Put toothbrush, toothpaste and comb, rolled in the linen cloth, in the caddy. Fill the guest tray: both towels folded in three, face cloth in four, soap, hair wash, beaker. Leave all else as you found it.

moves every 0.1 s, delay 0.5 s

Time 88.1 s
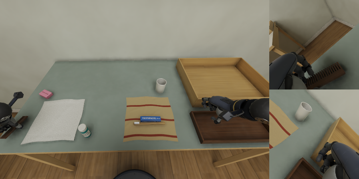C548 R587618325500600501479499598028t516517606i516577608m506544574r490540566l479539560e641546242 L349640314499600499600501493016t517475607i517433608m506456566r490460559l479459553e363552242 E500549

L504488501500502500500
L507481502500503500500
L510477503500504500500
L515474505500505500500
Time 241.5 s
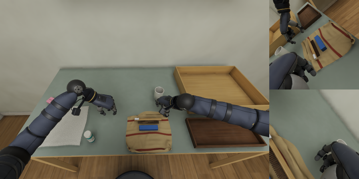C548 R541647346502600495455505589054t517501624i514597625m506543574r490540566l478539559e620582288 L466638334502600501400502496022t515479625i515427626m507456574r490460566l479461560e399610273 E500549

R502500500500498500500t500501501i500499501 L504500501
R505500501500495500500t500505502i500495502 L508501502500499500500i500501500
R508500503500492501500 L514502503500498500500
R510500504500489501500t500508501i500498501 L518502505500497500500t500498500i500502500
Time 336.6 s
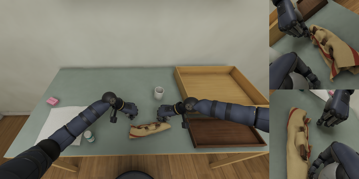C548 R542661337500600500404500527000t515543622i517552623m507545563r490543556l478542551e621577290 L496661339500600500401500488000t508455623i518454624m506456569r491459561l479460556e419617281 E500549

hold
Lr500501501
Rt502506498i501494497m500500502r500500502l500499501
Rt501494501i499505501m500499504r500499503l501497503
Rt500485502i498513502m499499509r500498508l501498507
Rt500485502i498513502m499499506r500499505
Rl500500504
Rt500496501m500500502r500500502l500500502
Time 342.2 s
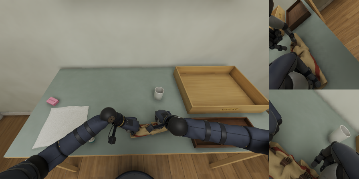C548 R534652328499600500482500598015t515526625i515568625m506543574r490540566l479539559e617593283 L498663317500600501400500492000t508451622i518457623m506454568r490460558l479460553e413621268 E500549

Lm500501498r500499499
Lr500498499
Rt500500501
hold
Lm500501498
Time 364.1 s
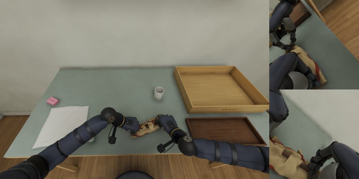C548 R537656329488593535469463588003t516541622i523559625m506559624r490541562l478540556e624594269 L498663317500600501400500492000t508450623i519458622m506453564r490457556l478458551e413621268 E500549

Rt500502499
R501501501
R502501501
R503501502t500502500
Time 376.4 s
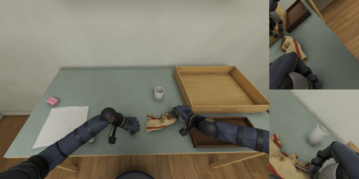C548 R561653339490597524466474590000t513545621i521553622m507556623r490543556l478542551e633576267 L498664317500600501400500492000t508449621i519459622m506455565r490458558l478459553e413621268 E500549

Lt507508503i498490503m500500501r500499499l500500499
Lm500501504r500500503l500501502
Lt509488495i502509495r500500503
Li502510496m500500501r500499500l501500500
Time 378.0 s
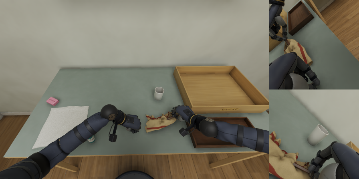C548 R561652339490597524466474590000t513545621i521553622m507556623r490543556l478542551e634576267 L500657318500600501400500492000t513462624i517445625m506456574r490460566l479461559e416621272 E500549

L525502509t500505500i500495500
L513509504
L505514502t500502500
L502516501
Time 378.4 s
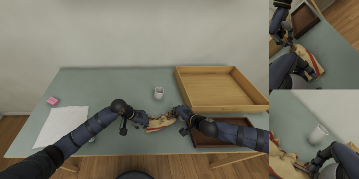C548 R561653339490597524466474590000t513545621i521553622m507556623r490543556l478542551e633576267 L514654324500600500400500492011t515471624i515435625m506456575r490460566l479461559e430621281 E500549

L501516500
L500513500
L499513500
L498512501
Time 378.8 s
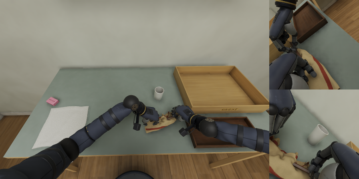C548 R560653339490597524466474590000t513545621i521553622m507556623r490543556l478542551e633576267 L524656328500600500400500492018t515476624i515430625m506456575r490460566l479461559e437621283 E500549

L497512501i499497501
L497513501499500502500i499496502
Li499495502
Li498493502
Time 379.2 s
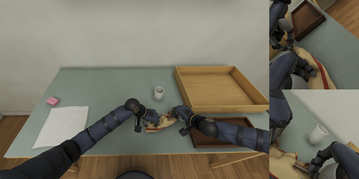C548 R561653340490597524466474590000t513545621i521553622m507556623r490543556l478542551e633576267 L525661328501600501400501492018t515477624i516432625m506456575r490460566l479461559e438622282 E500549

Li498492502
Li498491502
Li498490502
Lt500495499i500499501
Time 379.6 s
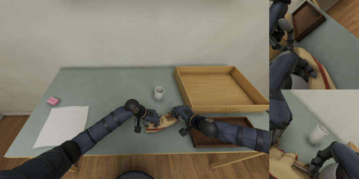C548 R561653340490597524466474590000t513545621i521553622m507556623r490543556l478542551e633576267 L526661328503600502400503492016t515477624i516434624m506456574r490460566l479461559e438622282 E500549

Lt501487497i501508498m500500497r500500498l500500498
Lt502479494i503517495r500500497
Lt502481495i503518495m500500497l501500497
Lt502484495i503516495m500500497r500500497
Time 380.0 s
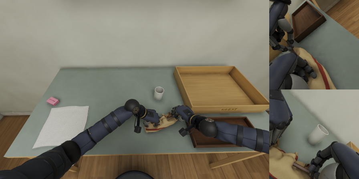C548 R561652340490597524466474590000t513545621i521553622m507556623r490543556l478542551e634576267 L525661328503600502400503493017t515477624i515434624m506456574r490460566l479461559e438622282 E500549

Lt500491498i500504500m500500497r500500497l501499498
Lt500496499i499500501m500500497r500500497l500500498
Lt499501501i498496503m500500497r500499498l500499498
Li499494503m500500499
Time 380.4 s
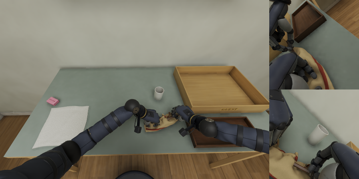C548 R560653340490597524466474590000t513545621i521553622m507556623r490543556l478542551e633576267 L525662328502600501400502492000t516463621i517445620m506456572r490460564l479461558e438622282 E500549

Lm500500501r499499501l500500501
Li499494503m500500502
Lt500498500i499495503r500500502l500501502
Lt500497500i499496503r500500501
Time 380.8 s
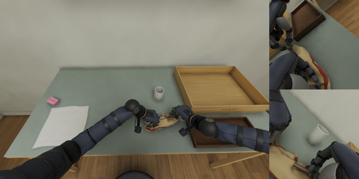C548 R561652340491597524466474590000t513545621i521553622m507556623r490543556l478542551e633576267 L525662328501600501400501492000t516462622i517448620m506456568r490460561l479460555e438622282 E500549

Lt500496499i499497503
Lt500494498i499499502r500500499l500500499
Lt500492497i499500501
Lt500497500i499495503
Ll501500501
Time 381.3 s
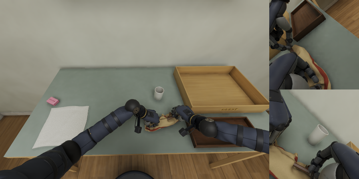C548 R561652340490597524466474590000t513545621i521553622m507556623r490543556l478542551e633576267 L525662328501600501400501492000t516464623i518449620m506456569r490459561l479460556e438622282 E500549

Lt500496499r500500501
Lt500494498i499497502
Lt500493498i499498502
L495510501r500500499
R501501502 L492510500t500495499i499496502
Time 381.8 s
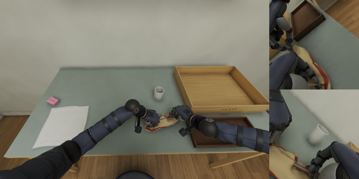C548 R561652340490597524466474590000t514545621i521553622m507556623r490543556l478542551e633576267 L525662328501600501400501492000t516465624i517450621m506456569r490459561l478460555e438622282 E500549

R501500502 L487510499r500499500
R502499502 L483510497t500495498i499498501r500500501
R501499502 L479510497t500495498i500501500
R501498503 L475510496t500496499i501505499r499500500
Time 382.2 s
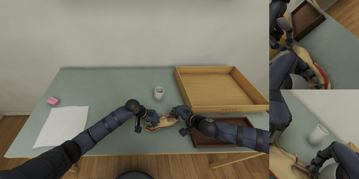C548 R561653340490597524466474590000t514545621i521553622m507556623r490543556l478542551e633576267 L525662328501600501400501492000t516465624i517450622m506456569r490459562l479460556e438622282 E500549

R501498503 L476505496t500496499i501507498r500500499l500500499
R503498502 L476501494t500495498i501509497
R504497501 L477501492t501494498i502511496m500500499
R504497502 L477500493t501493498i502511496r500499499
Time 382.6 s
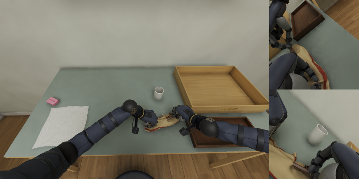C548 R561652340490597524466474590000t513545621i521553622m507556623r490543556l478542551e633575267 L520662327501600501400501492000t516459622i516444624m506456569r490459562l479460556e433622280 E500549

R501497502 L479500495t501492497i502512496m500500499l500499499
R501498502 L482500497t501491497i502513495m500500499r499499499
R501498501 L487499497t501489496i502514494m500500498r500500498l500499499
L491499497t501489496m500500497r500499498l500499498
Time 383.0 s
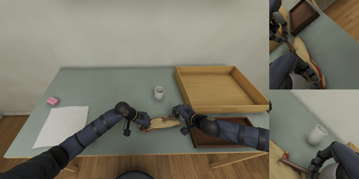C548 R562651340491597524466474590000t513545621i521552622m508556623r490543556l478542551e634574266 L511663324501600501400501492000t515458622i516444624m506456569r490459561l479460556e426622276 E500549

L495499498t501493497i502511496m500500497r500499497
Lm500500497l500499498
Lr500499498l500500498
Lm500499498
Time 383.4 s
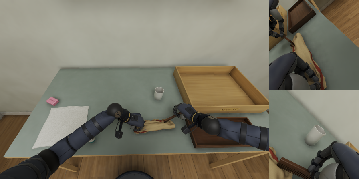C548 R563650341491597524466474590000t513547620i521553622m508556624r490543556l478542551e634573266 L503663322500600501400500492000t515458622i516445624m506456568r490458560l478459555e420622272 E500549

hold
hold
Lr499500499
R500500499
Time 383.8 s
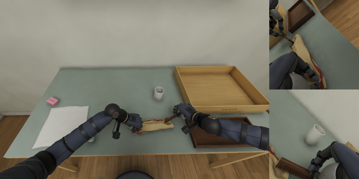C548 R563650341491597524466474590000t513547620i521553622m507556624r490543556l478542551e634573266 L502663321500600500400500492000t516459622i517445624m506456564r490457557l478458552e418622272 E500549

hold
hold
hold
hold
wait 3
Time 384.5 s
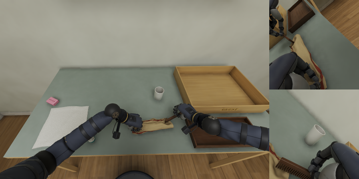C548 R563650341491597524466474590000t513547620i521553622m507556624r490543556l478542551e634573266 L502663321500600500400500492000t516459622i517445624m506455563r489457556l478459551e418622272 E500549

hold
hold
hold
hold
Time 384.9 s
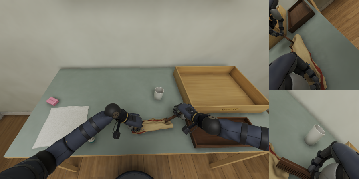C548 R563650341491597524466474590000t513547620i521553622m507556624r490543556l478542551e634573266 L502663321500600500400500492000t516459622i517445624m506455563r489457556l478459551e418622272 E500549

hold
hold
hold
hold
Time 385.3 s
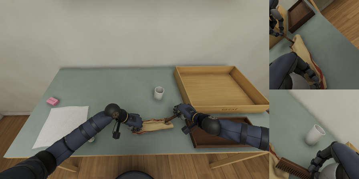C548 R563650341491597524466474590000t513547620i521553622m507556624r490543556l478542551e634573266 L502663321500600500400500492000t516459622i517445624m506455563r489457556l478459551e418622272 E500549

hold
hold
hold
hold
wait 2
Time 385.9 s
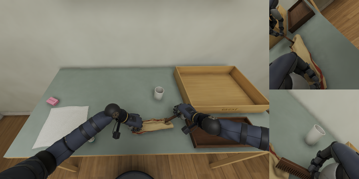C548 R563650341491597524466474590000t513547620i521553622m507556624r490543556l478542551e634573266 L502663321500600500400500492000t516459622i517445624m506455563r489457556l478459551e418622272 E500549

hold
hold
hold
hold
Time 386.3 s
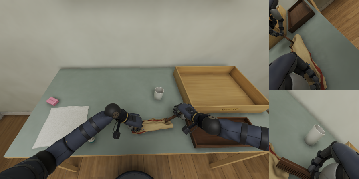C548 R563650341491597524466474590000t513547620i521553622m507556624r490543556l478542551e634573266 L502663321500600500400500492000t516459622i517445624m506455563r489457556l478459551e418622272 E500549

hold
hold
hold
hold
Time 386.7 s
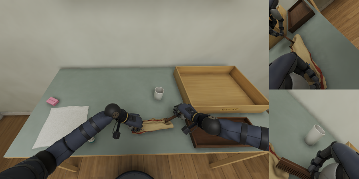C548 R563650341491597524466474590000t513547620i521553622m507556624r490543556l478542551e634573266 L502663321500600500400500492000t516459622i517445624m506455563r489457556l478459551e418622272 E500549

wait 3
R499500500e499508494
Re499513489
Re499513488
Re498513489
Re498513488
Re497514488
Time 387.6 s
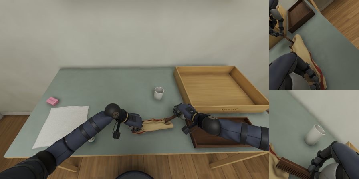C548 R563650341491597524466474590000t513547620i521553622m507556624r490543556l478542551e634575265 L502663321500600500400500492000t516459622i517445624m506455563r489457556l478459551e418622272 E500549

Re496514488
Re496515487
Re495516487
Re494517486
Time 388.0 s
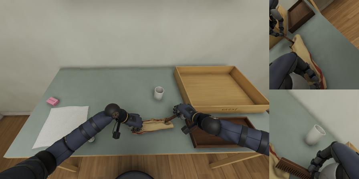C548 R563650341491597524466474590000t513547620i521553622m507556624r490543556l478542551e633580260 L502663321500600500400500492000t516459622i517445624m506455563r489457556l478459551e418622272 E500549

Re492518485
Re490520485
Re489520485
Re490518487
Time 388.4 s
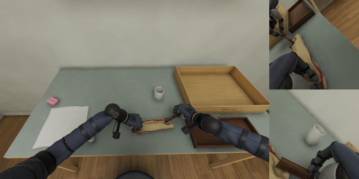C548 R563650341491597524466474590000t513547620i521553622m507556624r490543556l478542551e632585256 L502663321500600500400500492000t516459622i517445624m506455563r489457556l478459551e418621272 E500549

R501500500500498499500 L498500500
R502501500499495499500e503495503 L496500500
R503502500498492499500 L494501501
R504503500497490498500 L493501501
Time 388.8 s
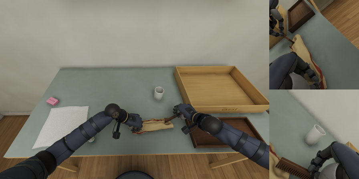C548 R563650341490597524466474590000t513547620i521553622m507556624r490543556l478542551e628595248 L502663321500600500400500492000t516459622i517445624m506455563r489457556l478459551e418622272 E500549

R505502499496487498500 L492501501
R506502499495485498500 L492501500
R505503499495485498500 L493500500
R504503499496485497500 L494500501
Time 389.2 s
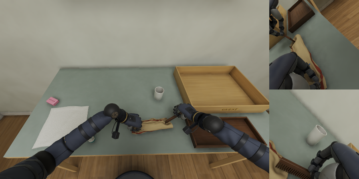C548 R563651341490597522459476588000t513547620i521553622m507556624r490543556l478542551e628594248 L501663322500600501400500492000t516459622i517445624m506455563r489457556l478459551e417621272 E500549

R503502499497484497500
R503502498497484497500
R502502498498484498500
R501501498499484498500
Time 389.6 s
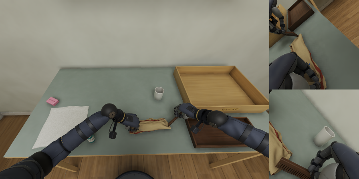C548 R566652340490599513441483579000t513547620i521553622m507556624r490543556l478542551e633584256 L497663322500600501400500492000t516459622i517445624m506455563r489457556l478459551e415621271 E500549

R500501498499484498500
R500501498498484497500
R501501499498484497500
R500501499499483498500
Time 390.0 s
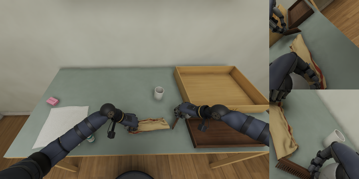C548 R567653339492599508426489566000t513547620i521553622m507556624r490543556l478542551e633580261 L497663322500600500400500492000t516459622i517445624m506455563r489457556l478459551e414621270 E500549

R500501499499483498500
R500501499499484497500i500489495
R500502499498484497500
R500503500498485497500
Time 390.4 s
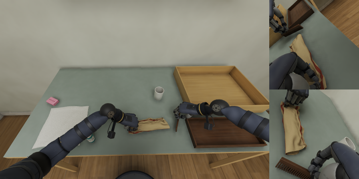C548 R567654339495600504410494544000t513547620i521553622m507556624r490543556l478542551e631582265 L497663322500600500400500492000t516459622i517445624m506455563r489457556l478459551e414621271 E500549

R500504500499488498500m498486491
R500504499499491498500i497491496
R498504499 L500500500
R496504499
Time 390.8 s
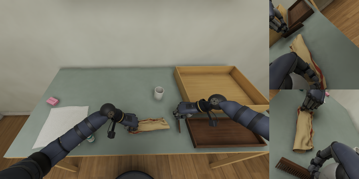C548 R568654338497600502403497523000t513548620i522552622m508557624r490543556l478542551e629584268 L497663322500600501400500492000t516459622i517445624m506455563r489457556l478459551e414621271 E500549

R493503500i499490495
R491503500t507526485i499487494m496484492
R491503500
R492504500t501492506i500504503m497498502r500497510l500497509
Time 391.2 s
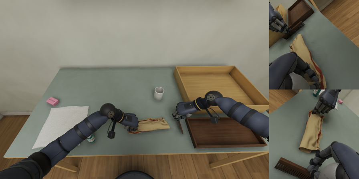C548 R567656338500600500400500507000t513548620i522552622m510557624r490543556l478542551e626587273 L497663322500600500400500492000t516459622i517445624m506455563r489457556l478459551e414621271 E500549

R494504500t500492505i499503503m496496501
R496504500i499501502m497495500
R497503500i500497501m499494500
R497503499t502506498i499498499m500496498l501500500
